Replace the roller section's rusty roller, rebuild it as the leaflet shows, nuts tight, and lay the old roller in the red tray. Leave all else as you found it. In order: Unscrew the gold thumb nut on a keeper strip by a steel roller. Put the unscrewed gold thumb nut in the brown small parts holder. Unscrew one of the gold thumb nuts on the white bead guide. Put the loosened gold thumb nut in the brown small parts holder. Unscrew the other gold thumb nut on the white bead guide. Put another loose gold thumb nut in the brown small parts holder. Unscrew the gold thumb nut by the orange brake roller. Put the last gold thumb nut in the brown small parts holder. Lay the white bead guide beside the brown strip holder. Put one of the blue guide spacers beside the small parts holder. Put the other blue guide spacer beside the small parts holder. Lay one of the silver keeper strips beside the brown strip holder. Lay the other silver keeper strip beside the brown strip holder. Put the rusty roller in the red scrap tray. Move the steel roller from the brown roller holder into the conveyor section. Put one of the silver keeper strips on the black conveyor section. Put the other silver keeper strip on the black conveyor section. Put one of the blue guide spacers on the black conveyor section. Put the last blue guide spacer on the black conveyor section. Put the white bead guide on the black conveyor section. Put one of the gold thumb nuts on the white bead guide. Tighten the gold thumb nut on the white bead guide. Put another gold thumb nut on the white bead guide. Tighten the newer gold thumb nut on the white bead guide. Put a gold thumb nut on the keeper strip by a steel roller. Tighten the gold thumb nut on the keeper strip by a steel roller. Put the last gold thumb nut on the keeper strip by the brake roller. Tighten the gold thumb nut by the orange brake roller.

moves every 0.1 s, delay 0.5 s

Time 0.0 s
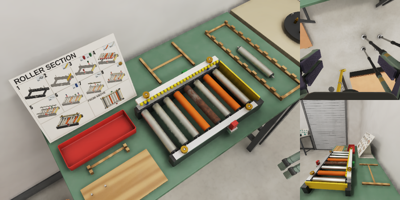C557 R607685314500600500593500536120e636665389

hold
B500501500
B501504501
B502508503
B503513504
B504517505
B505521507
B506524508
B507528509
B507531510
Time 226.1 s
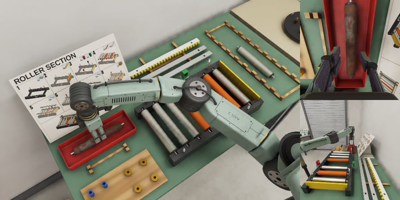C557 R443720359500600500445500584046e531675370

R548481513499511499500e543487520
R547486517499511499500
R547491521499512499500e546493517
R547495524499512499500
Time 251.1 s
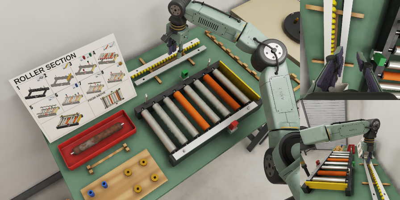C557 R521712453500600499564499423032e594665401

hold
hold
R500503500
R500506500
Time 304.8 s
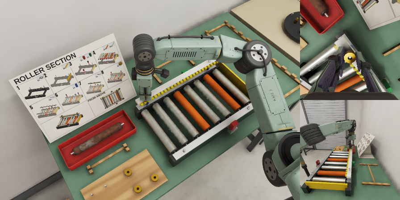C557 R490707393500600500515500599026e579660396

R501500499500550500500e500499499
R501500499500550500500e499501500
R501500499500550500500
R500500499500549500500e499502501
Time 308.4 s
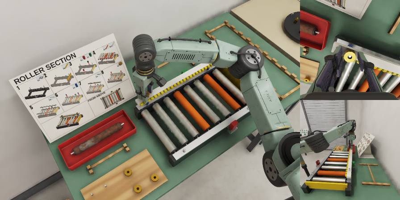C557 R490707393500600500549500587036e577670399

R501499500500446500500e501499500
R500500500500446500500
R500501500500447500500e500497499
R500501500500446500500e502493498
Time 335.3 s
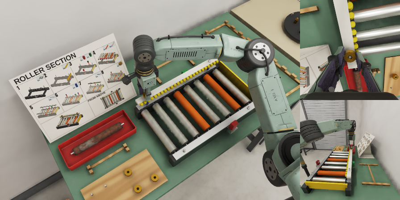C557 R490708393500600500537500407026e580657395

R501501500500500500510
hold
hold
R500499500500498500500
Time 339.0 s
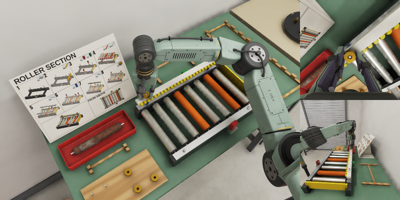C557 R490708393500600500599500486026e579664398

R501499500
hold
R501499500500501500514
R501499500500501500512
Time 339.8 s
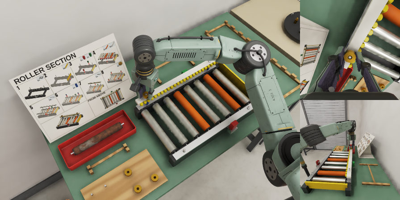C557 R490708393500600500587500451025e579661397

R500498500
R500490500
R499480497500498500500
R496477487500492500500e493488493
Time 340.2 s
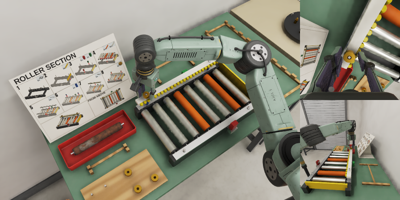C557 R490708393500600500587500450038e579661397

R493479475500484500500
R491488465500476500500
R490497460500472499500
R489502458500471500500e482501494
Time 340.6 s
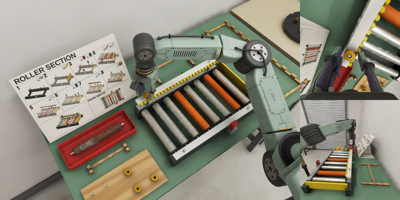C557 R490705393500600500587500450038e579661397

R489502457500470500500
R490503456500470500500
R490506458500471500500
R491509460500470500500e479507493
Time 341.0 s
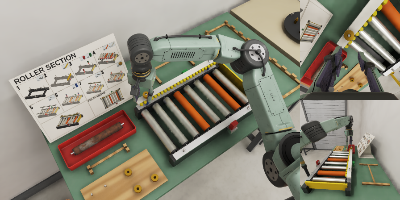C557 R487698381500600500597500477038e575657394

R491510460499470500500
R491512461499470500500
R490514462500470500500e477510490
R490515463500471500500
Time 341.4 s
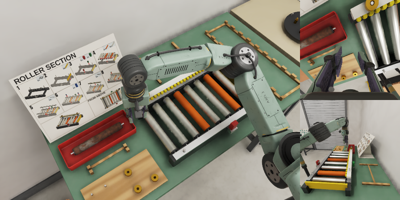C557 R482699362500600501598500522038e566659391

R490516462500470500500
R491520464499470500500e477513489
R492525469499472500500
R495533478500478500500
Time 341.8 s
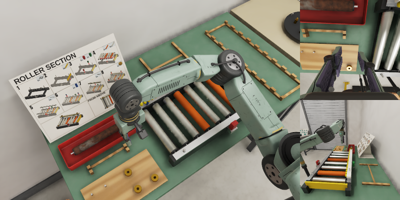C557 R478704344500600500577500563038e556663388

R497538488500484500500
R499534496499489500500e498517503
R500523500499494501500
R500511500500498501500
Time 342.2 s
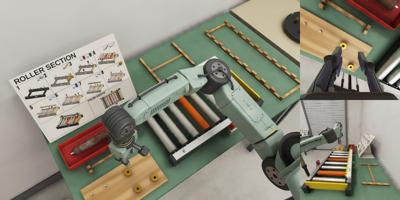C557 R474712328500600500541500591038e546668382

hold
R500500500
hold
hold
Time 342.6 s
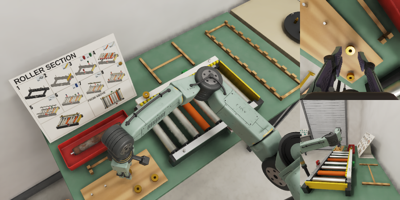C557 R473727324501600500520500598038e541676381

R500502501
R500505501
R500507501
R500509501
R500510501
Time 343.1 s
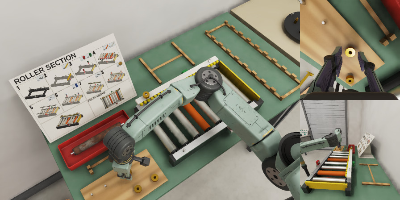C557 R473728324500600500519500598038e542677382

R500509501
R500507501
R500505500
hold
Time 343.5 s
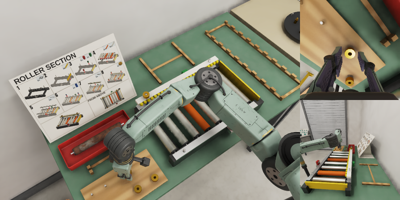C557 R473731324500600500519500598038e542678382

hold
hold
R500500500500500500478
hold
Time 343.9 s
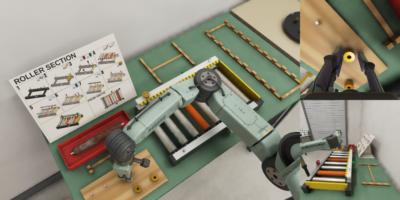C557 R473734324500600500519500598038e542681383

hold
hold
hold
hold
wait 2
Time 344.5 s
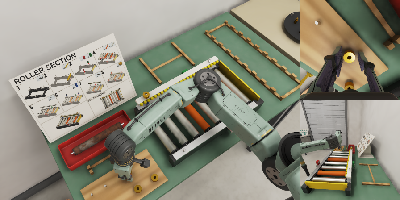C557 R473735324500600500519500598034e542681383

hold
hold
R500488500500499500500
R500475500500497500500
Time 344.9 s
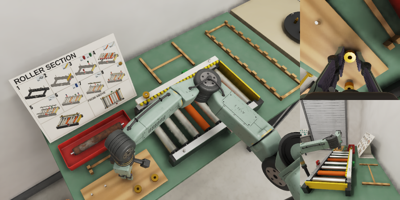C557 R473735324500600500519500598026e542681383

R501462500500496500500e501480496
R502455501500495500500
R506455507500491500500
R512460515500486499500e513483504
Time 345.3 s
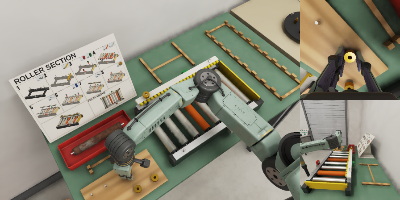C557 R473734324500600500519500598026e542681383

R520472526500480499500
R527483533500476500500e532492521
R530488537500475500500e539489523
R530489536501475499500
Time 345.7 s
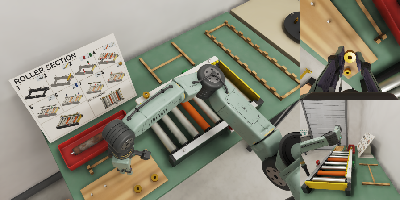C557 R474717325500600500512500599026e542674381

R530489537500474499500e538496518
R530489537500474499500e541493515
R531489538500474499500e541497514
R530489537500474500500e541494511
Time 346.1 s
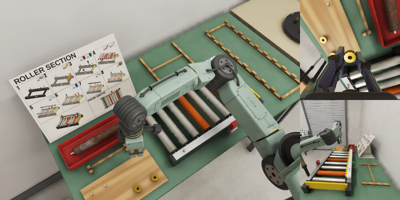C557 R484706337499600500480500598026e552669387

R529491537500475499500e540495509
R530492537501475499500e541494506
R530495539501475500500e540498505
R528495539500476500500e540496502
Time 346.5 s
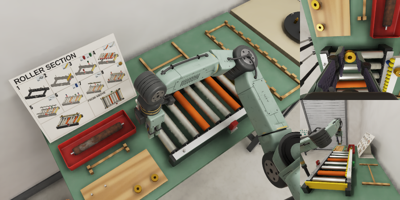C557 R497701354500600500443500582026e570666396

R527497538500478499500e536499500
R528498540500477499500e536497498
R528498541500477500500e534499498
R528498540501479500500e532497496
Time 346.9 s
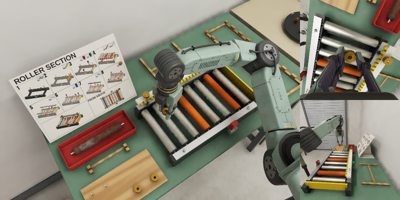C557 R510697370500600500416500555026e588664400

R528499539501479500500e529502496
R528500539500479500500e526501495
R527500539500479499500e524499494
R528500539501478499500e520501496
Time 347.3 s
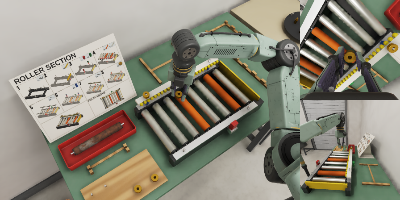C557 R522696388500600499403500523026e605664401

R528500540501478500500e520498494
R528500539501479500500e517499494
R528500539501478500500e513504497
R527501539500478500500e511498495
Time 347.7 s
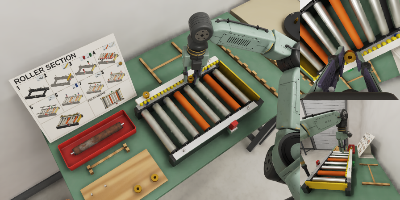C557 R535695406500600499400500491026e619664399

R527504539500477500500e510499496
R525508534501476500500
R514514520501481500500
R505518507501487499500
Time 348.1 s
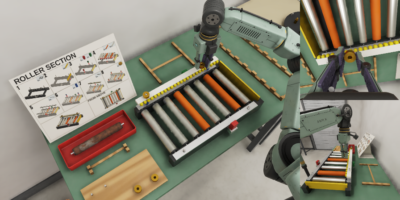C557 R547695423500600500409500459026e627664397

R500512500501493499500e503504500
R499504499
hold
hold
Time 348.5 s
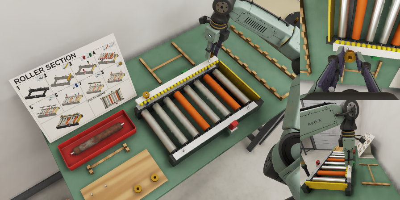C557 R558698439500600499428499431026e632666396

R500501500
R500503500
R500505500
R499506499
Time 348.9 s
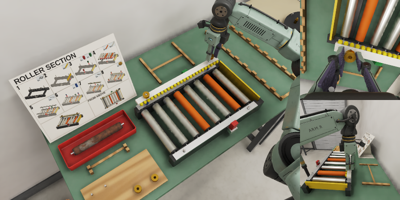C557 R559702439500600500434501425026e633669396

R499507499
R500508500
R500506500
R500504500
R500502499
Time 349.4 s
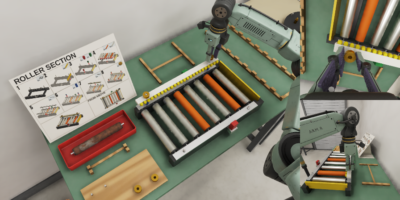C557 R559704439500600500434501425026e633670396

hold
hold
R500502499500511500500
R500502499500525500500e502494498
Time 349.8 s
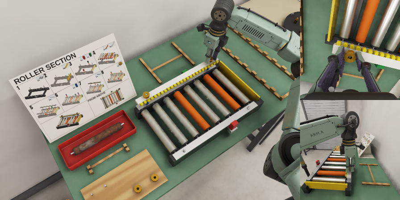C557 R558707439500600500434500425026e634672397

R500502499500537500500
R500502499500545500500e502491496
R500502499500549500500
R500502499500551500500e501489495
R500502499500551500500
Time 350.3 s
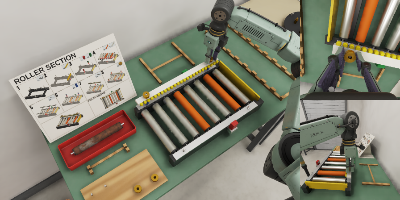C557 R558707439500600501429500429026e634672397

R500502499500551500500e501488495
R500502499500551501500
R500502499500550501500e501488494
R500502499500551500500
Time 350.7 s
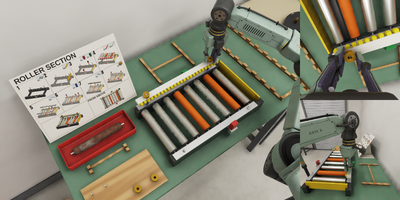C557 R558707439500600501401500485026e634668395

R500502499500550500500e501498499
R500502499500551501500
R500502499500550500500
R500502499500551500500e501503501
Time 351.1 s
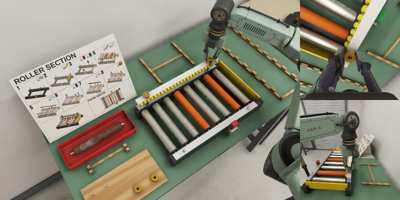C557 R558707439500600501418500558026e634663394

R500502499500551500500
R500502499500552500500e501501500
R500502499500551500500e501502500
R500502499500550500500
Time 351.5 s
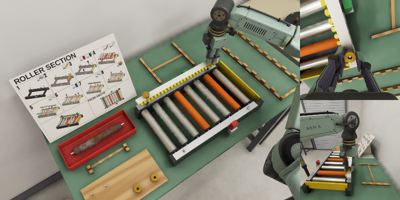C557 R558707439500600500481500598026e634660392

R500502499500551500500e501502500
R500502499500551500500
R499502499500550500500
R499502499500550500500e501503501
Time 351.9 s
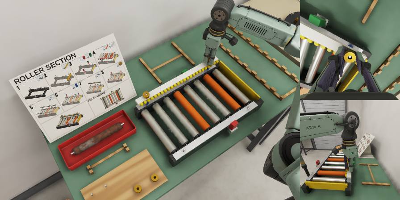C557 R558707439500600500554500584026e634660392

R500502499500550500500
R500502499500550500500e501502501
R500502499500552500500
R500502499500550500500
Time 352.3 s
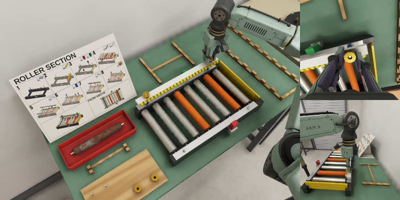C557 R558707439500600500597500523026e634660392

R500502499500551500500e501504501
R500502499500550500500
R500502499500549500500
R500502499500542500500
